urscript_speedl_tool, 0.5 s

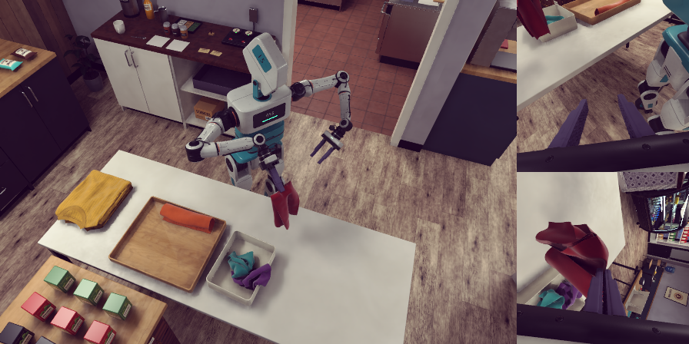R 102 1367 1024, 42 58 -70, 30 -81 -49, 3. L 334 1583 1416, -64 64 -43, -56 0 83, 57. Base. Camera 1721, 0 77 64, 100 1 0

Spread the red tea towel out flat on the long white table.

speedl(in_tool([0.000, 0.000, 0.000, 0.00, 0.00, 0.00]), a=5) # right
rq_move(255) # right
speedl(in_tool([0.000, 0.000, 0.000, 0.00, 0.00, 0.00]), a=5) # left
rq_move(141) # left
set_base([0.114, 0.018, 0.611])
